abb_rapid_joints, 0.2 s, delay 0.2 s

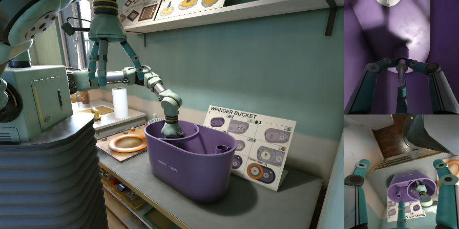R joints 124 31 -76 106 -106 140 121, 361 -129 1280, 0 0 -100, 0 100 0, 142, tips 0 -82 147, 71 41 147, -71 41 147. L joints 95 30 -114 93 -110 81 -80, 525 161 897, 0 0 -100, -48 -88 0, 21, tips 0 19 146, 15 -9 146, -16 -9 146. Torso joints 397. Base. Camera 511 -655 1332, 2 96 -29, 100 -2 -1
T_ROB_R: MoveAbsJ [123.8,31.4,-76.4,105.8,-105.9,140.4,120.7], vmax, fine, tool0;
T_ROB_R: g_MoveTo 142.1;
T_ROB_R: Set_thumb [0.0,-81.8,146.7];
T_ROB_R: Set_index [70.8,40.7,146.7];
T_ROB_R: Set_middle [-70.7,40.7,146.7];
T_ROB_L: MoveAbsJ [95.0,29.7,-114.2,93.0,-109.8,80.8,-80.0], vmax, fine, tool0;
T_ROB_L: g_MoveTo 20.5;
T_ROB_L: Set_thumb [0.0,18.6,145.8];
T_ROB_L: Set_index [15.2,-9.2,145.5];
T_ROB_L: Set_middle [-16.0,-8.8,145.9];
Set_torso [396.9];
Set_base [0.0,0.0,0.0];

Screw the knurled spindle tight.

T_ROB_L: MoveAbsJ [96.5,29.2,-116.4,93.0,-107.7,78.9,-104.7], vmax, fine, tool0;
T_ROB_L: g_MoveTo 6.0;
T_ROB_L: Set_thumb [0.0,3.7,138.9];
T_ROB_L: Set_index [-2.1,1.9,135.1];
T_ROB_L: Set_middle [3.6,0.9,134.4];
